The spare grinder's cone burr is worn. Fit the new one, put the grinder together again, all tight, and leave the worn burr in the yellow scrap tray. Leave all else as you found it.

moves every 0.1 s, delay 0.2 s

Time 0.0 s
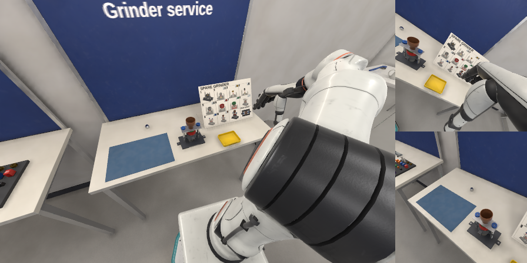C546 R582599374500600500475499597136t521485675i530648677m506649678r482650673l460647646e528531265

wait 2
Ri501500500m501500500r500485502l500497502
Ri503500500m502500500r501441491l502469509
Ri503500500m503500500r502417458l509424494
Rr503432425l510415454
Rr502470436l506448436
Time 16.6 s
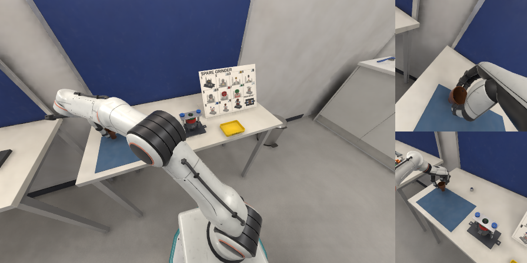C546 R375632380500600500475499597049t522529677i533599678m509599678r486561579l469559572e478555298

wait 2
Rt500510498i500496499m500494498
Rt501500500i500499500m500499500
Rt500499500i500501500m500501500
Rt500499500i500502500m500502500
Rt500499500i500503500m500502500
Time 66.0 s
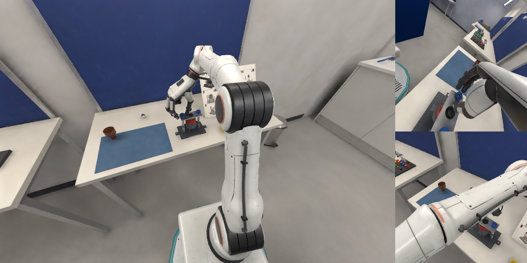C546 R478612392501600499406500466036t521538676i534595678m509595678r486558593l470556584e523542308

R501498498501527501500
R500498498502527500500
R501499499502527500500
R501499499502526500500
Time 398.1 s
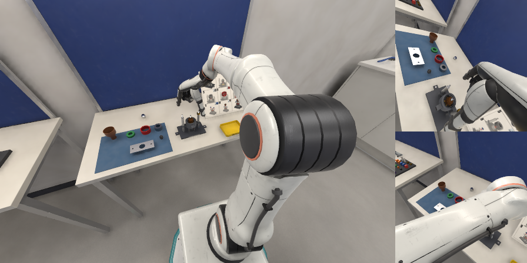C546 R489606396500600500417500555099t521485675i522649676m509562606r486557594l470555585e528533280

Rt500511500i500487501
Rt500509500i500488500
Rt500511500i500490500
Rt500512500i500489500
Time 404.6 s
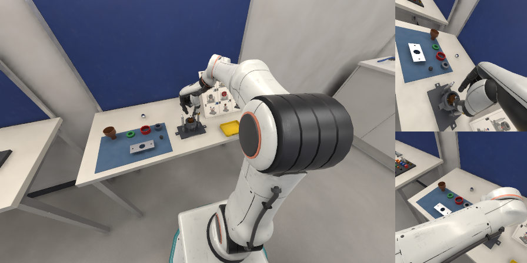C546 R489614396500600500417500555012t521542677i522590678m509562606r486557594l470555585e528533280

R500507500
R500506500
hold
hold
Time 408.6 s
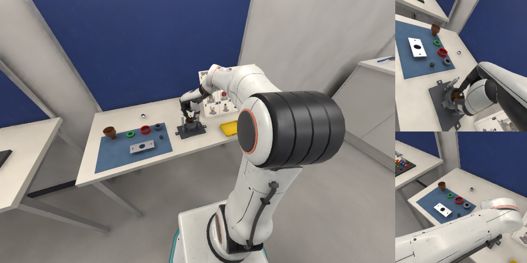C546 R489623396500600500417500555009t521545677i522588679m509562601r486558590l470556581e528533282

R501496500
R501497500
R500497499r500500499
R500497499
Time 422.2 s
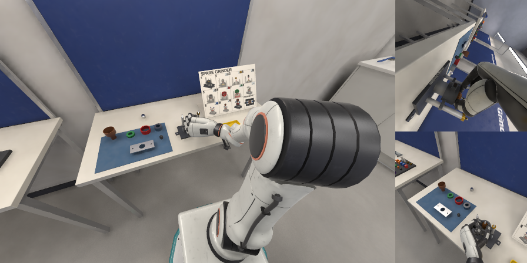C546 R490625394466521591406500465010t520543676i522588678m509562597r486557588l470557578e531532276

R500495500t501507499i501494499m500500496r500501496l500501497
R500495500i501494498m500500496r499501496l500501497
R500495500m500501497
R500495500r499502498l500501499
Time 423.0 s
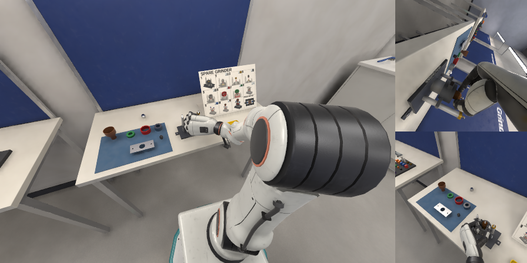C546 R489623394466521591406500465012t521542677i522588678m510563590r486560580l469559573e530532274

hold
R500498500500501500500
R499497499500502500500
R499495499500502500500
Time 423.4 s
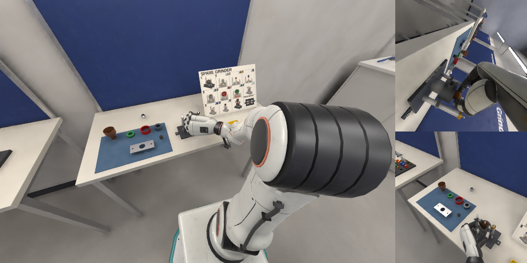C546 R490623394466521591406500465011t521543677i522588678m510563590r486560580l469559573e530532274

R499494499500502500500
R499494499500502500500t500510497i500493498m500501500r500501499
R499494499t500509498
R499494499500501501500t501510497i501492498m500501499
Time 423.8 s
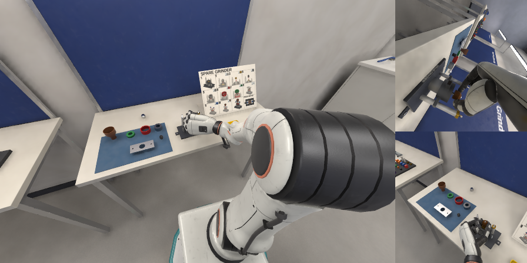C546 R489621394469521593405500468012t521542677i522588678m510563590r486560580l469559573e530532271

R500493499t501512497i501491498l500500499
R500494499t501514496i502489497
R500495500t501515496i502488497
R500497500t501513496i502489497r500501499
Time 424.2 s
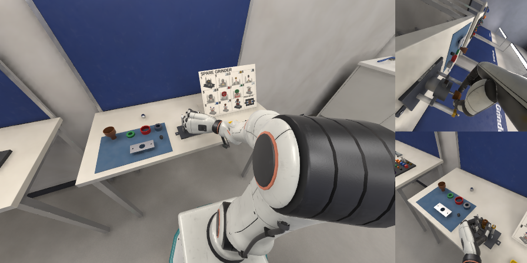C546 R489618394470521593405500469012t521543677i522587678m510564589r486560580l469559572e529532268

R500497500t501514496i501488496
R500498500t501516496i501487496
Rt502515496
Rt502505499i501495499
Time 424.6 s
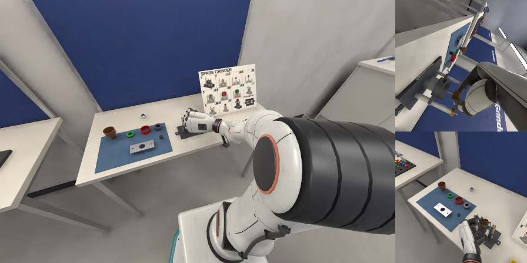C546 R489617394470521593405500469008t520545676i522585677m510564589r486561579l469559572e529532267

Rt501498501i500501501r499500500
Rt500495502i499505502m499499503r500499502l501499502
Rt500496502i499503502m499498505r500498504l501498504
Rt500499501m500499506r500498505l501498505
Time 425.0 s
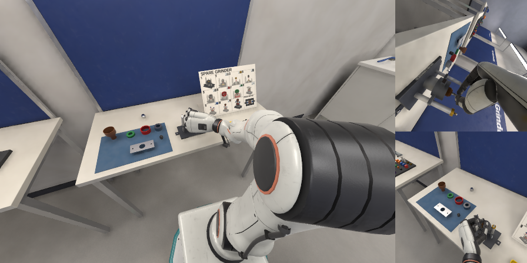C546 R489617394470521593405500469000t522555674i524577675m510564589r486561579l469559572e529532267

Rt500502500i500497500
Rt501505499i501495499l501500501
Rt500500501i500501501m499499510r500498509l501498508
Rt500496502i500501502
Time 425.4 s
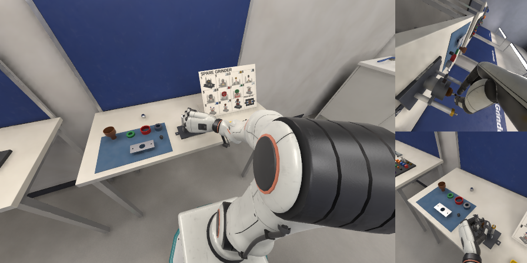C546 R489617394470521593405500469000t522553675i523578677m509563595r486559585l469557577e529532267

Ri499500501
R502499498500497500500i500496500
R504500498500495500500t500498500i499506500
R503500499500496500500t500493500i499512500
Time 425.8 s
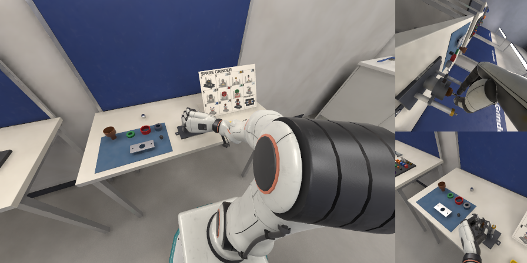C546 R489617394469521593405500469000t522550677i523578678m508562605r486557593l470555585e529532267

Rt500492500i499514500
Ri499509500
hold
hold
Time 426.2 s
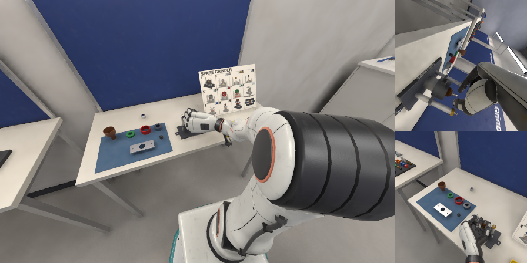C546 R490617394465521591407500464011t522543677i522589678m508562605r486557593l470555585e530532269

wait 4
R501501499
R501502499
R500504499
R500505499
R501506499
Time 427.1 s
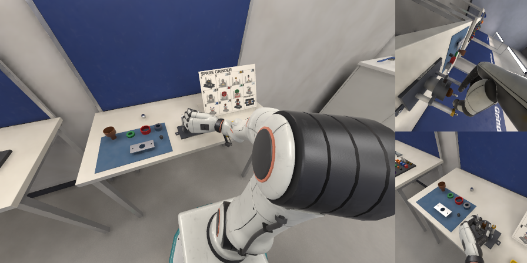C546 R490618393465521591407500464013t522542677i522591678m509562605r486557593l470555585e530532269

R501507500
R501508500
R500508500
R500507500
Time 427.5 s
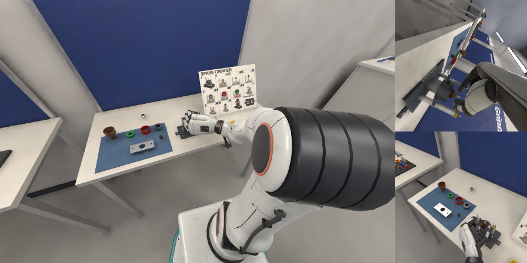C546 R490620393465521591407500464013t522542677i522591678m509562605r486557593l470555585e530532272

R500507501
R500506502
R499505502
R499504501
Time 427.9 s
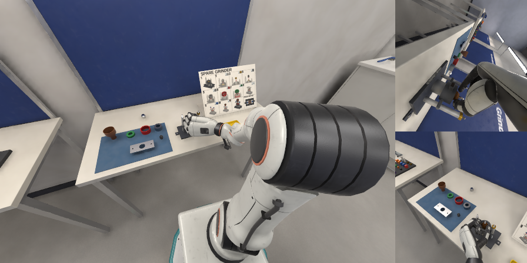C546 R490623393465521591407500464013t522542677i522591678m509562605r486557593l470555585e531532275

hold
hold
R500501500t501498499i499503500
hold
Rt501497499i499504500
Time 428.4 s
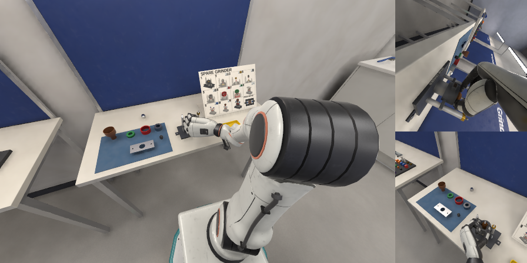C546 R489625394465521591407500464013t520541677i522591678m509562605r486557593l470555585e531532277

R500501499t502497500
hold
Rt502502500i501497500l500500499
Rt502508499i501491498m500500496r500501497l500501497
Rt502514497i502486496r500500496l501501496
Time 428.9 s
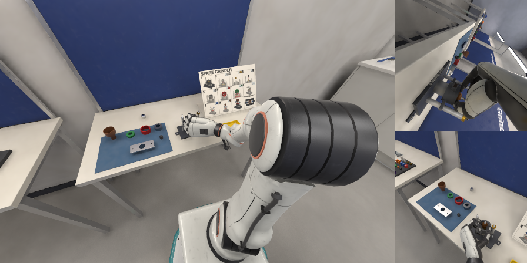C546 R489625394465521591407500464017t520539676i521593678m509562605r486557593l470555585e531532277

Rm500500495r500500496l501501496
Rt502504500i501497500m500500495r500500496l501501496
Rt502501500i500499500r500501496l501501497
Rt502503500i500498500m500500496r500501496l500501497
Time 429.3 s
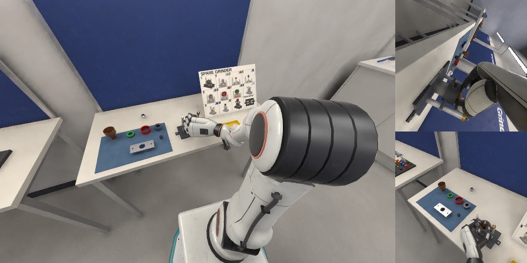C546 R489625394465521591407500464010t520543675i522588677m509562600r486557589l470556580e531532277

Rt502511497i501490497m500500496r500501497l500501497
Rt503520494i503482494m500500496r500501497
Rt503521493i503480493m500500496r500501497l500501497
Rt503522493i503479493m500501496r500501497
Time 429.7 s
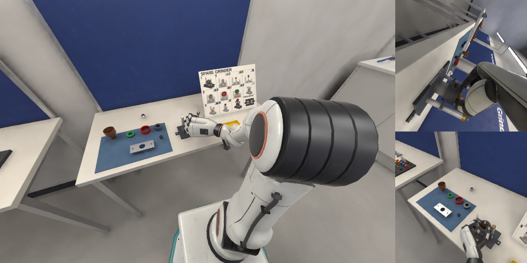C546 R489625394465521591407500464010t520543676i522588677m509562595r486558584l470558576e531532277

Rt503522494l500501498
Rm500501498r499502498
Rl500501499
hold
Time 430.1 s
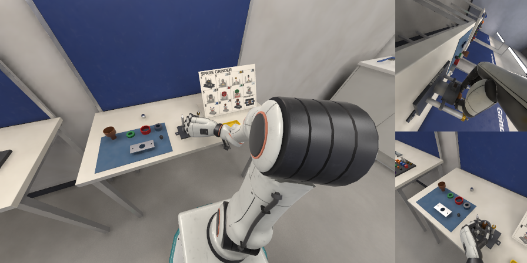C546 R489625394465521591407500464009t520544676i522587677m509563590r486559581l469559573e531532277

hold
R500500500
R500499500
R500498500
R499496500t503519494i503482494m500500499r500501499l500500499
R499495500t502511497i502490497m500501499r500501498
R500494500t501509498i501492498
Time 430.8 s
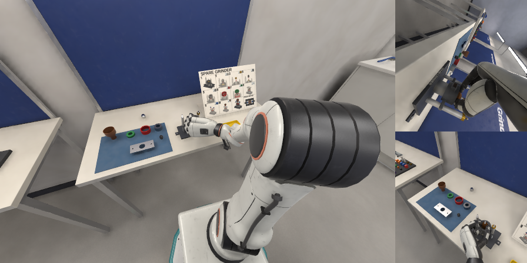C546 R490625394465521591407500465009t521544676i522587677m509564590r485560580l469560573e531532277

R500494500t501512497i501489497
R500495500t501515496i501487496
Rt502518495i503484495
R500498500t502520494i503482494
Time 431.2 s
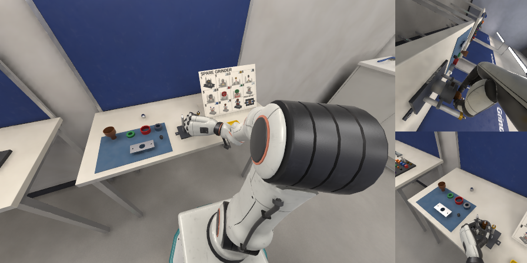C546 R490623394465521591407500464011t521544676i522587677m509564589r486561579l468560572e531532275

R500498500t502523493i503480493
hold
Rt502523493i504479493
hold
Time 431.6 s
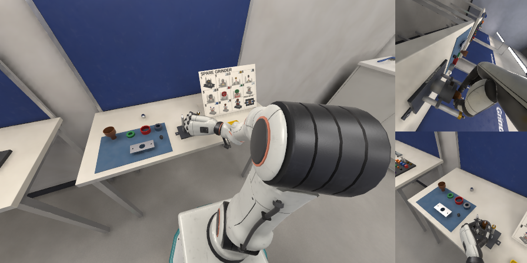C546 R490623394465521591407500464010t522544676i522587677m509564589r486561579l468560572e530532274

hold
R500498500
R500497501
R500496501
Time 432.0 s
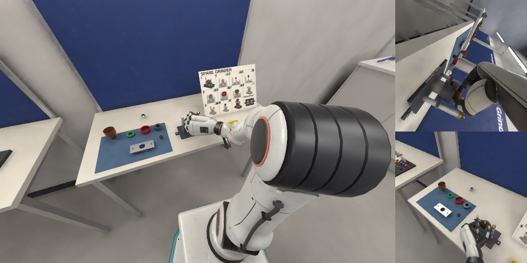C546 R490623394465521591407500464010t522544676i523587677m509565589r486561579l468560572e530532274

R500495500
R499494500
R499494500
R500493500
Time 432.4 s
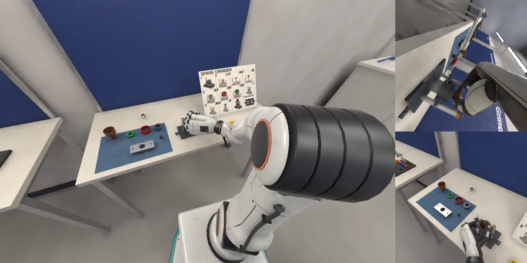C546 R490621394465521591407500464010t522544676i523587677m509565589r486561579l468560572e530532273

R500493500
R500493500
R500495500t501520494i501482494
R500496500t502522493i502480493
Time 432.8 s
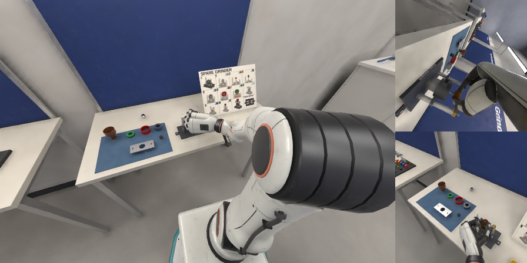C546 R490618394465521591407500464010t522544676i524587677m509565589r486561579l468560572e530532271

R500497500t501520494i502482494
Rt501522493i503480493
Rt502523493i504479493
hold
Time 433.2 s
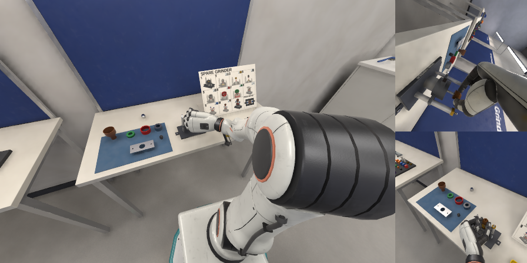C546 R489617394465521591407500464010t522544676i522587677m509565589r486561579l468560572e530532269

hold
R500498500t501520494i502482494
R500495500t500513497i500489497
R500493500t500511497i500491497
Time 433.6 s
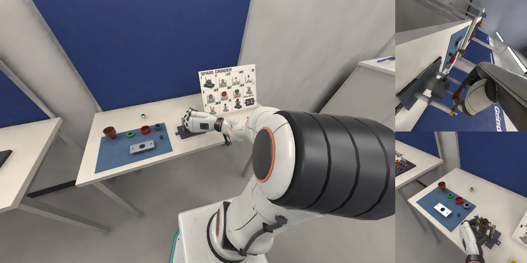C546 R489617394465521591407500464010t521544676i523587677m509565589r486561579l468560572e530532269

R500492500t501514496i501488496
R500491500t501510498i501491498
R500489499
R501488498
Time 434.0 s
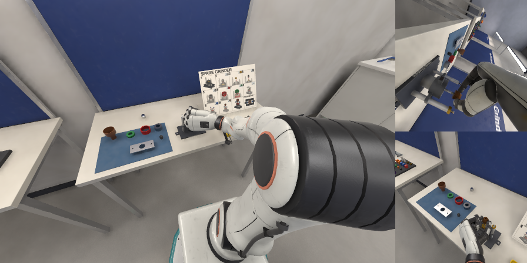C546 R489614394465521591407500464010t521544676i522587677m509565589r486561579l468560572e529532267

R502487498499500499500
R503485498498500499500t501511496i502488496
R506482497498501499500t501514496i503485495
R515487497497501499500t501516495i503483494
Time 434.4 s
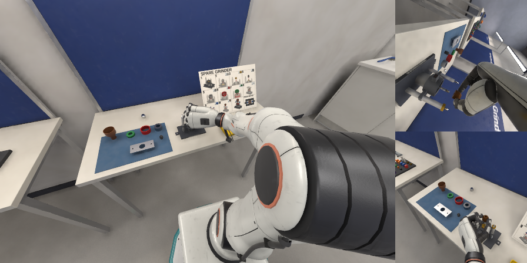C546 R490610394465522591407500464010t521545676i522588678m509564589r486561579l468560572e529532263

R524492499497501499500t501519494i503481494
R527497501497501499500t501522493i503479493
R526499502497502499500t501523493
R527501503497502499500t502523493i504477492
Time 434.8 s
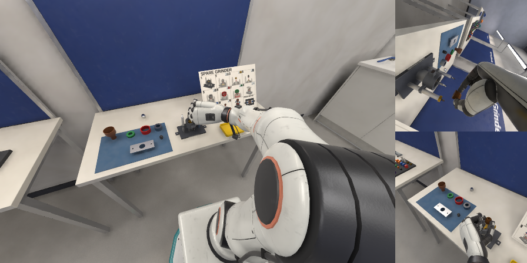C546 R497604393467527590406500466009t521545676i522587678m509565589r486561579l468560572e527532259

R528502502498502499500
R528502502498502499500
R528502501497502499500
R529503502497502499500
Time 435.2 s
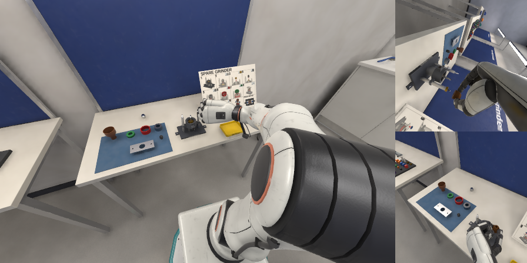C546 R509605393469531590405500467009t521545676i524587678m509565589r486561579l468560572e527532261

R528504504497502499500
R527504504497502499500
R527504503497503499500
R526504502
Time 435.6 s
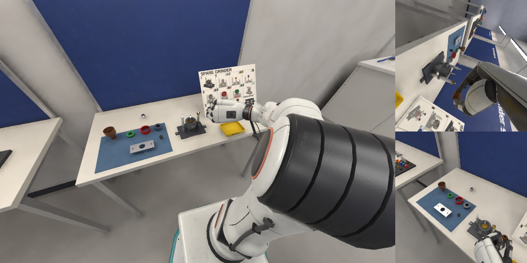C546 R521607394471535589405500469009t521545676i524587678m509565589r486561579l468560572e529532266

R526505502498502499500
R525506501497502499500
R525508502497502499500
R524510502497502499500
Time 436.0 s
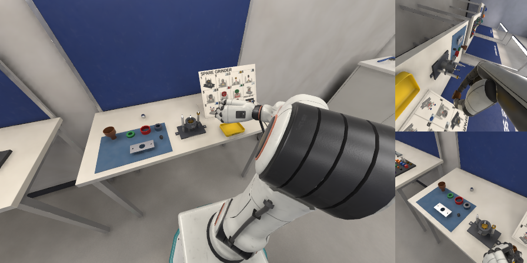C546 R533609395474538589404500472009t521545676i524587678m509565589r486561579l468560572e531532271

R524512502497502499500
R522515501
R519517502498501499500
R514521502
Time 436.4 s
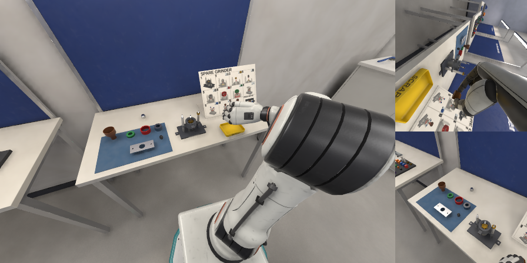C546 R543614396476542587404499474009t521545676i524587678m509565589r486561579l468560572e536533276

R510523503499501499500
R508526502499501499500t503523493i502477492
R507525500499501499500
R506523500
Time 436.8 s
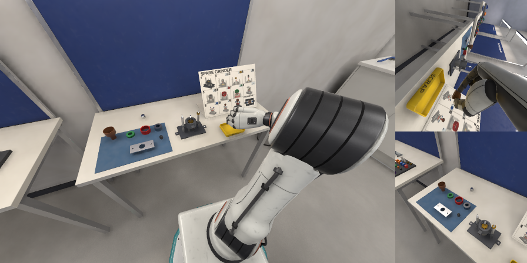C546 R549624397476544587403499474009t521545676i524587678m509565589r486561579l468560572e541534283

R505518500499500499500
R504513500
R503508500
R501504500499501500500
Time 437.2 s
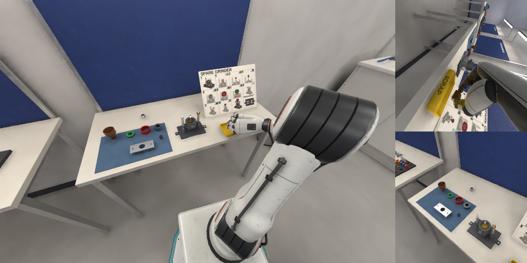C546 R552633397477545586403500474009t522546676i522587678m509565589r486561579l468560572e546536289

hold
R499499499
hold
hold
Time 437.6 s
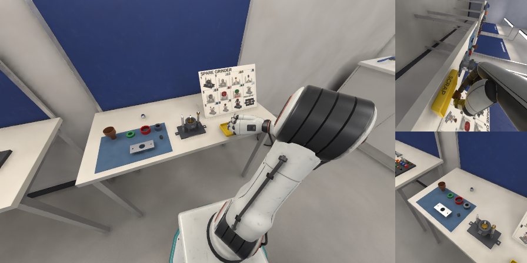C546 R552635398477546586403500475009t522546676i522587678m509565589r486561579l468560572e547537290

hold
hold
R499499499
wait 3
R500501499
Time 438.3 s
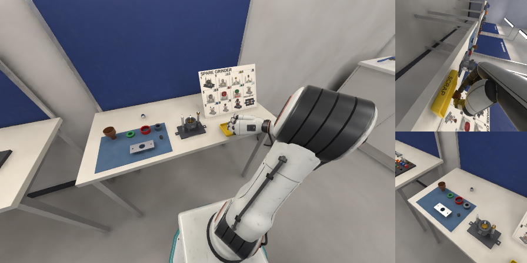C546 R552635397477546586403500475009t522546676i522587678m509565589r486561579l468560572e547537290

R500503499
R500505500
R500506500
R500508499
R500509499
